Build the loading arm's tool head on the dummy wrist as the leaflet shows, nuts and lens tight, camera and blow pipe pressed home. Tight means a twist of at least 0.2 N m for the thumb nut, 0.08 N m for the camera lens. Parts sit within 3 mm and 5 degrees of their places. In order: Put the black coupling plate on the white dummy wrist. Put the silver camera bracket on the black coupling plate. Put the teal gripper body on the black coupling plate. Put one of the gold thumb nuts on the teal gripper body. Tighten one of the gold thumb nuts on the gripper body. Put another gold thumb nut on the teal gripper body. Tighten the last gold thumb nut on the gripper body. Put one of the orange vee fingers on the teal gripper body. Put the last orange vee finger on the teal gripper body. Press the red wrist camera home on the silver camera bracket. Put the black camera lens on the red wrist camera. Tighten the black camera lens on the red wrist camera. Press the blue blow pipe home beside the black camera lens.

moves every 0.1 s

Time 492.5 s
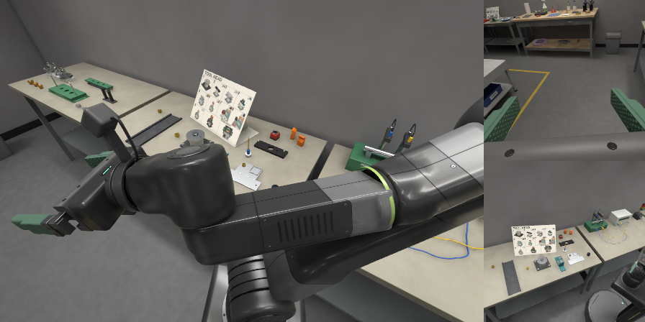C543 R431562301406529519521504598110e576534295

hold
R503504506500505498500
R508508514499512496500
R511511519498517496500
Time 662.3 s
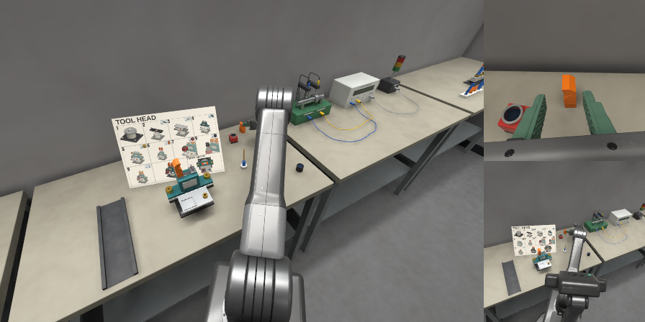C543 R505663498448550569580501560043e520574383

R497516514501506500500
R497507505
hold
hold
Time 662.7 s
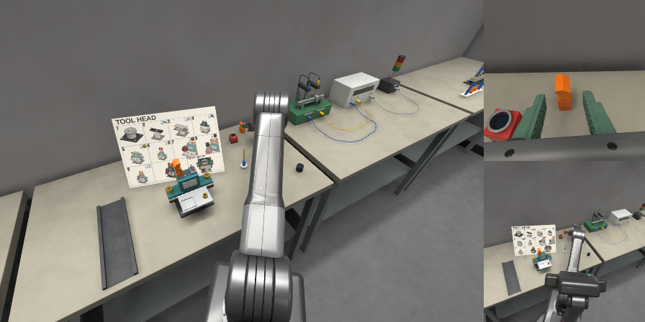C543 R504666500451550571583500556043e519578385

R499499499
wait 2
R498499500
hold
R499499499
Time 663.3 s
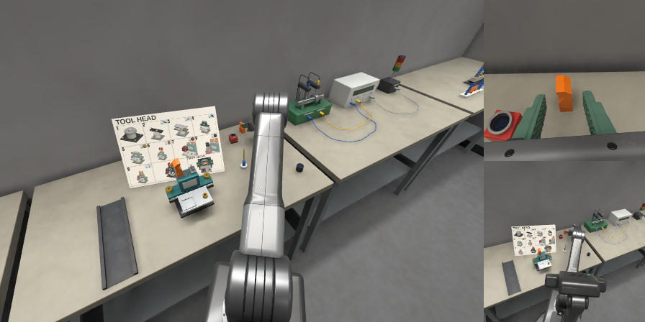C543 R503666501451550571582500557043e518578385

hold
hold
R495510506
R490521513
R488525514500500499500
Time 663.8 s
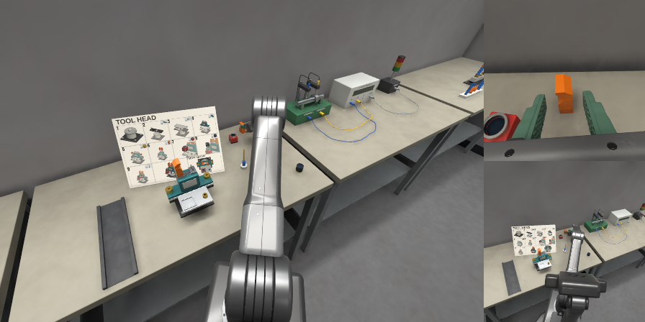C543 R501671504451550571582501557043e517584387

R491519513
R493515510
R494513508
R495508506
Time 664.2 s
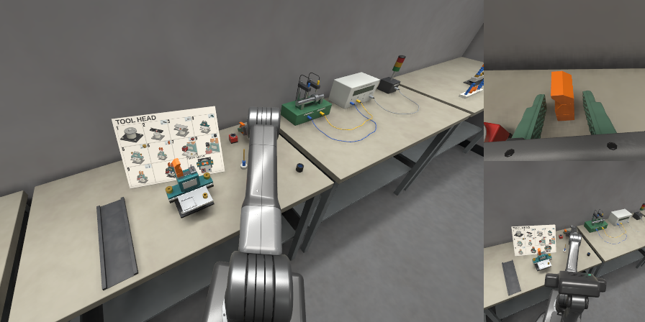C543 R498678508451550571582500557043e514594390

R497504503
R499501501
hold
hold
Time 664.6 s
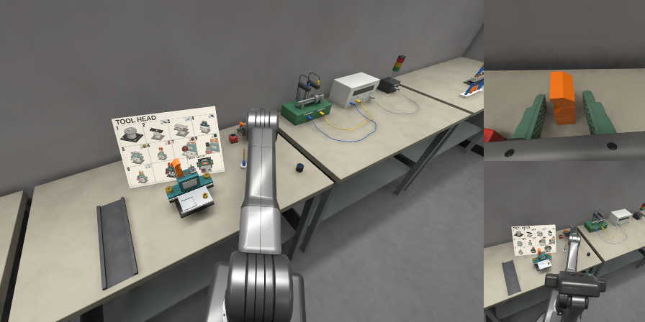C543 R497680510451550571582500557043e514596391

R501499499500500500460
R501499499500500500460
R500499499501500500460
hold
R500499498500500500475
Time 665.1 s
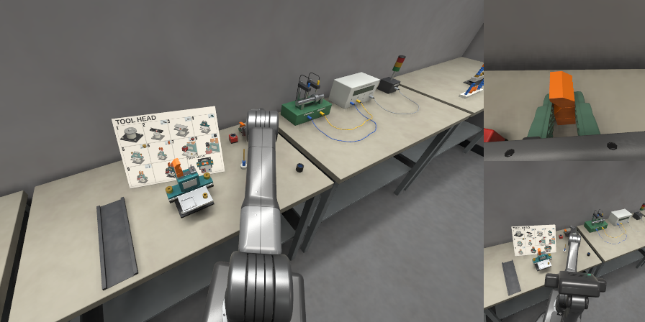C543 R497680510451550572582499557022e514596391

hold
R500498499
R500495499
R500490499
R500482499
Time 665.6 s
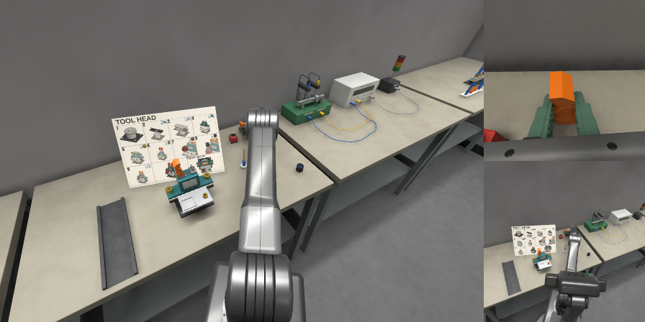C543 R497678510451550572582500557021e514595390

R500477499
R500483499
hold
R500499499
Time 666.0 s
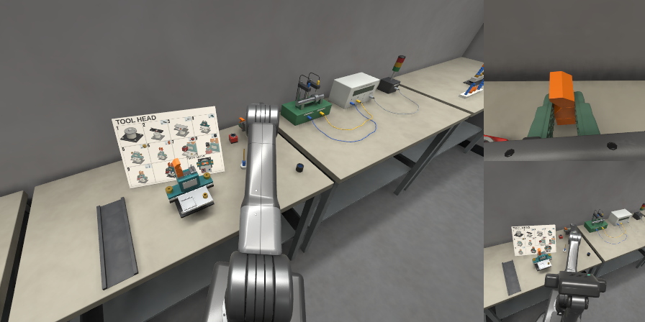C543 R497672510451550571582500557021e513590390

hold
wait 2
R501498499
hold
R501498498
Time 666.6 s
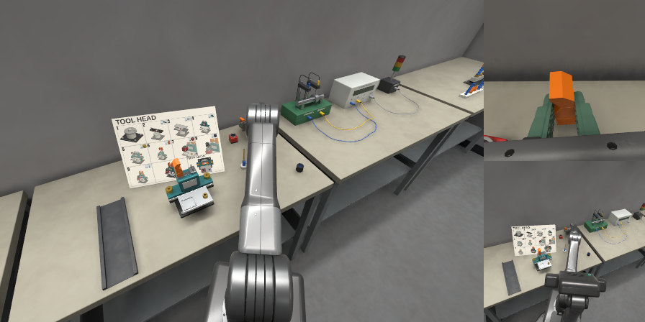C543 R497672510451550571582500557021e514590389

hold
hold
hold
R499482487
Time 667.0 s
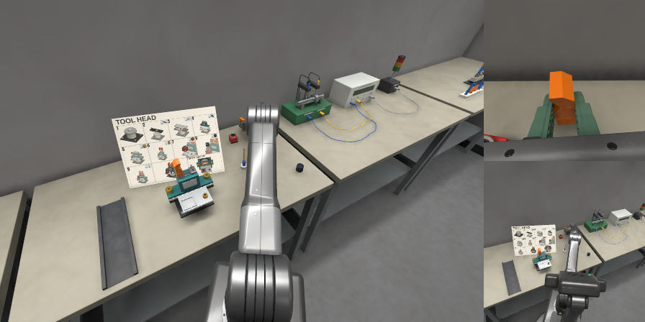C543 R497672509451550571582500557021e514590389

R499465474500501500500
R498456464
R497460461
R497460460500501501500
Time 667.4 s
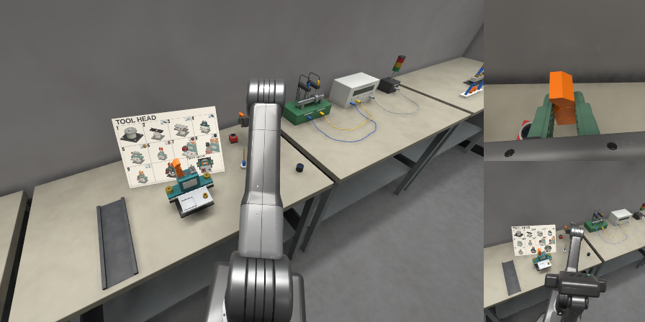C543 R497655495452550573583499555021e514568381

R497460459
R497460459
R497460459499500500500
R495461458499501500500
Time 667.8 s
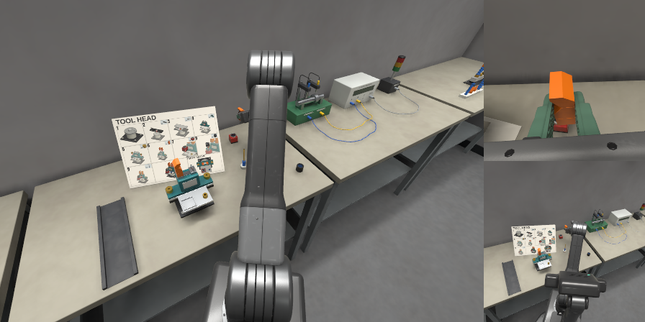C543 R496638478453550573584500554021e513547367

R493464457
R488470454500501500500
R484476452
R479483451
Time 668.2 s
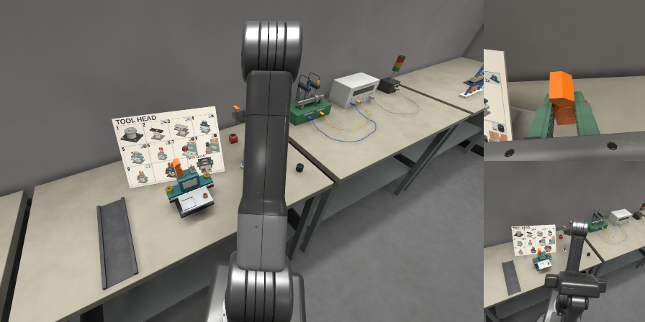C543 R491626459455550574585500552021e511531351

R476490450499500500500
R473496450499501500500
R472498450
R472499451500501501500
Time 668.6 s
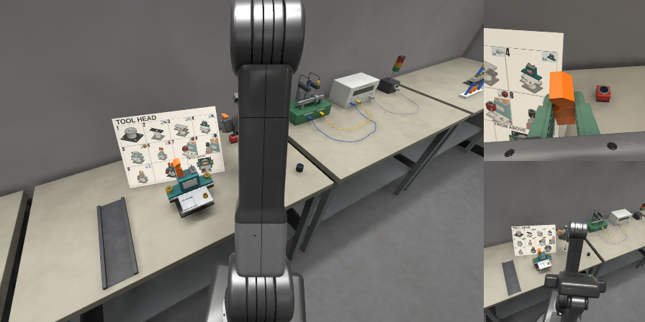C543 R479625438456550574586500551021e507522337

R472500451
R472500451
R472499451500500500500
R472499451500501500500
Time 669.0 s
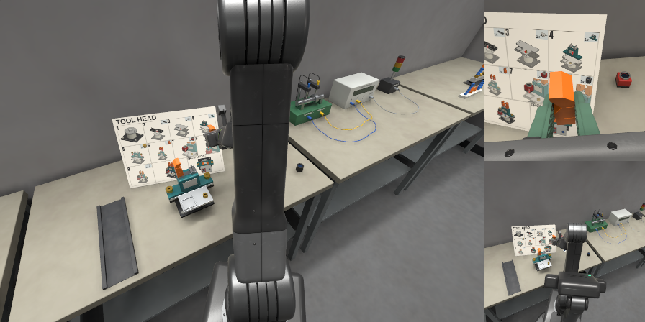C543 R468625417457550575587500550021e504516325

R472500451
R473500452
R473501454500500501500
R476505459
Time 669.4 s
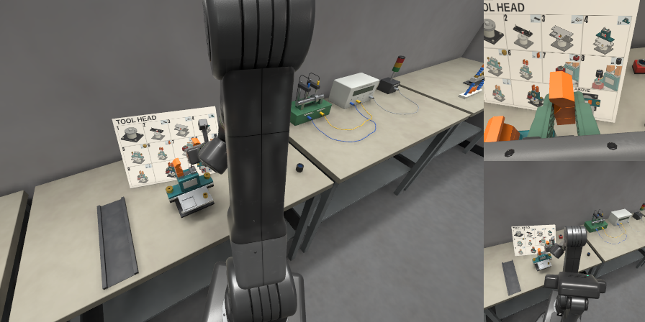C543 R456625398458550576588500548021e502513315

R481508467
R489512481500500500500
R496515492
R499510498
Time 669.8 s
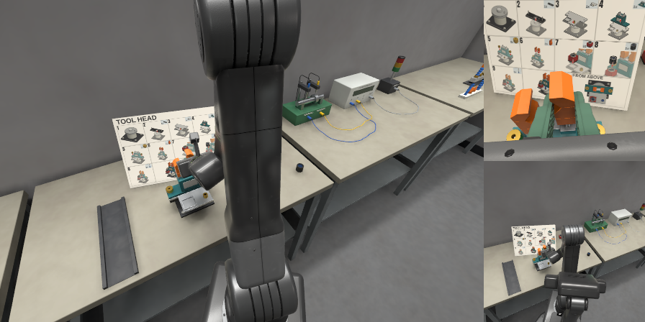C543 R452631390458551576588500548021e499514318

R500503500
hold
hold
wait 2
R501500500
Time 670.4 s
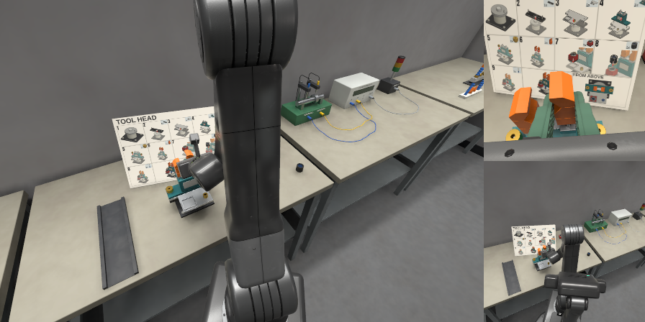C543 R452631391458550576588500548021e499514319

hold
hold
hold
R500501499500501501500
R500503499
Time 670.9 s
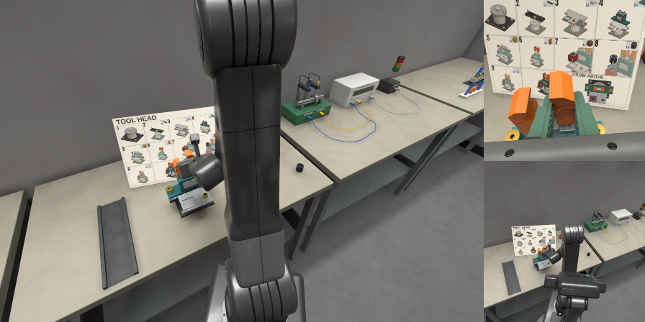C543 R452631391458550576588501548021e499515320

R500503499
R501502500
R501502499
R500502499
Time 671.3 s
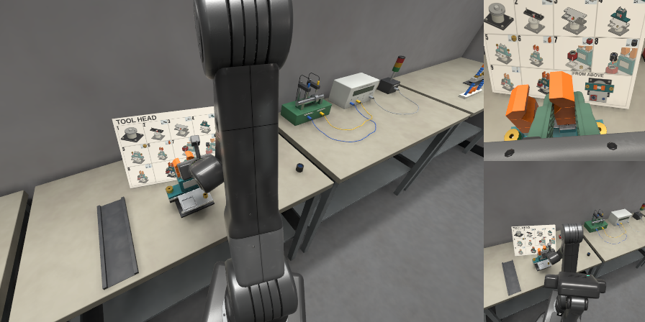C543 R452633391458550576588501547021e498515322

R500502499
R500502499
hold
hold
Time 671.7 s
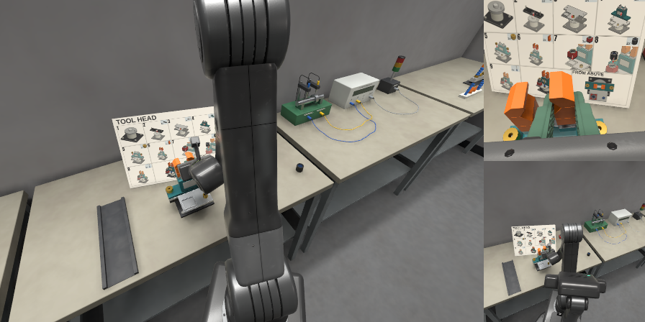C543 R452634391459550576588501547021e498516323

hold
R500502499
R500505499
R500506500
R500504500
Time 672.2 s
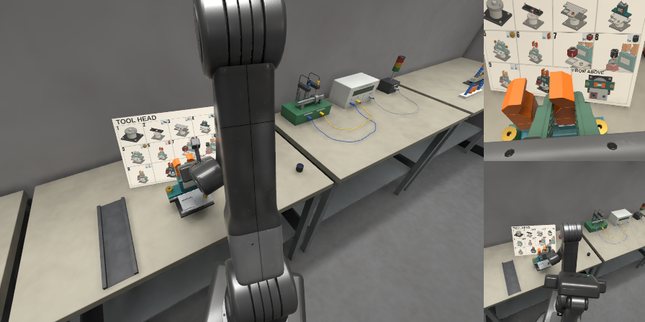C543 R452635391459550576588501547021e497517326

R500503499
R500502499
R500501499
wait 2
R500501499500500500510
R500501499500500500509
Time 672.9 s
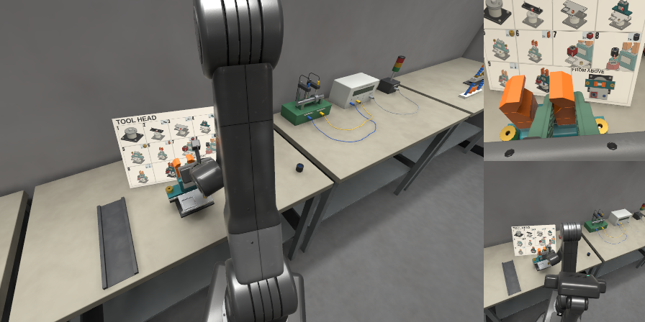C543 R452636391459550576588501547021e497518328

hold
hold
hold
hold
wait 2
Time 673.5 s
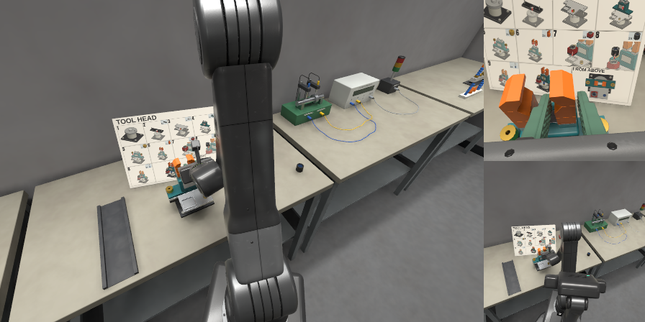C543 R452637391459550576588501547030e497518328

R503494496
R506485489
R511478480
R514476473
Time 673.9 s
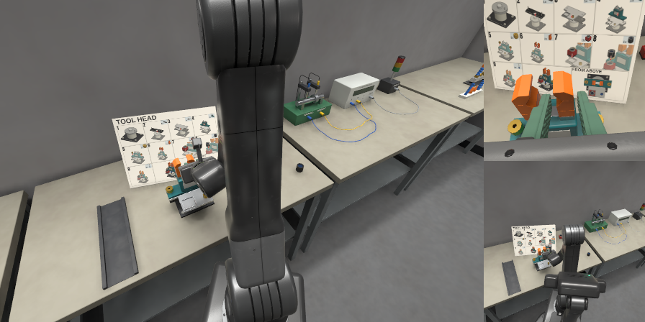C543 R455630385458550576588501547030e500514318

R516483470
R518496468
R514504474
R507503488
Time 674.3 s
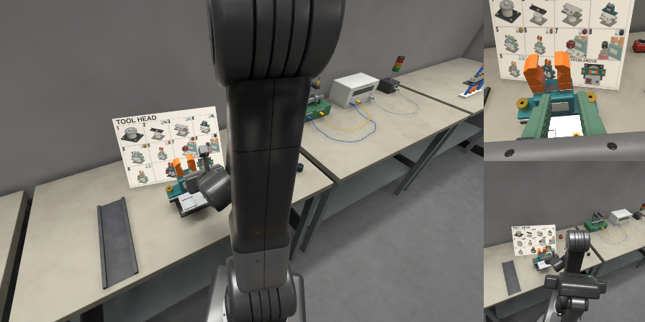C543 R462628374458550576588501547030e504510305

R501501498
hold
hold
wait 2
B501496504
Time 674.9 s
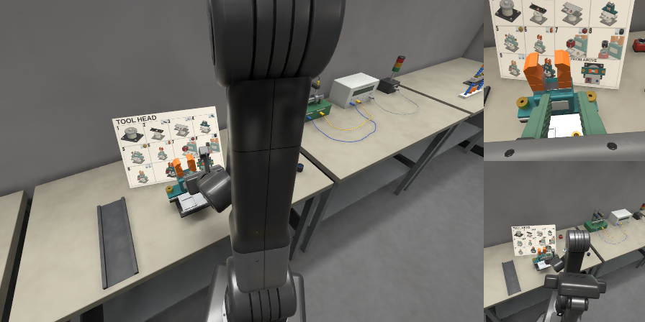C543 R462628374458550576588501547030e504510305

B502489510
B504481517
B506473524
B508466532
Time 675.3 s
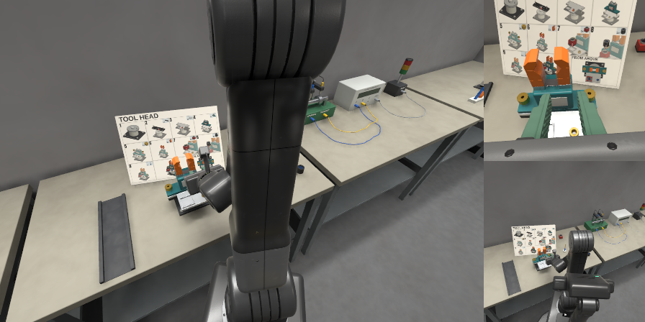C543 R462628374459550576588501547030e505510305

R502500500 B509459538
B511453544
B513447549
B514442554
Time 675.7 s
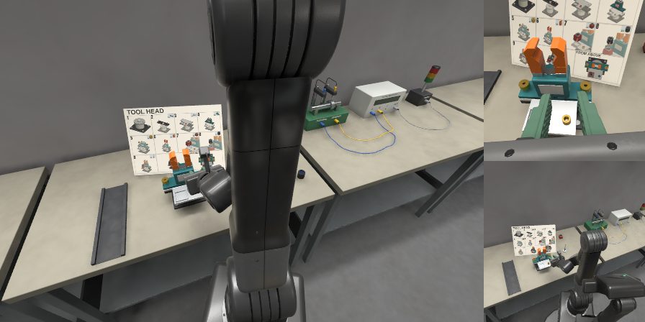C543 R462628374459550576588501547030e505510305

B515438557
B516435561
B517432563
B518430565
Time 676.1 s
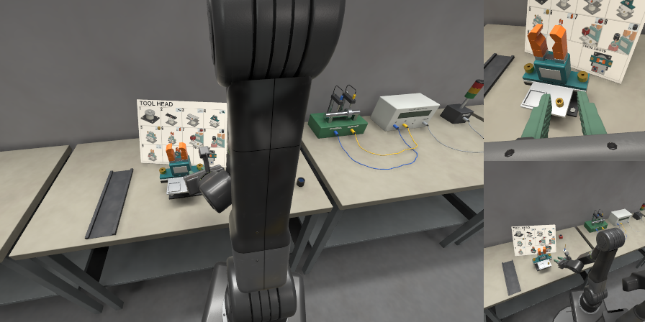C543 R462628374459550576588501547030e504510305

B518429565
B518430565
R500500500 B518431565
B517433563
